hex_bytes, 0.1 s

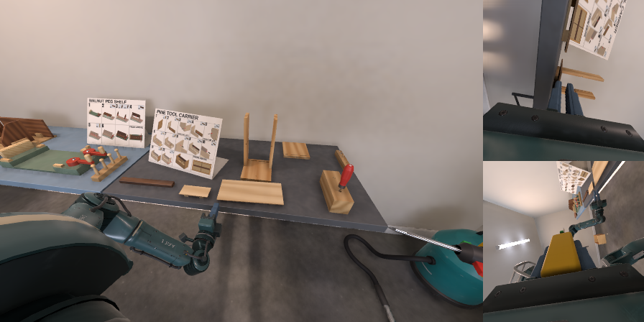R 390 258 108, -90 0 44, 0 100 0, 42. L -100 537 457, 16 -1 99, 0 -100 -1, 9. Base. Head 26 34. Camera 559, 0 56 83, 100 0 0

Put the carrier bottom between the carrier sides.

800800800800800800B587FA7ED81C800800800E95800800800800800
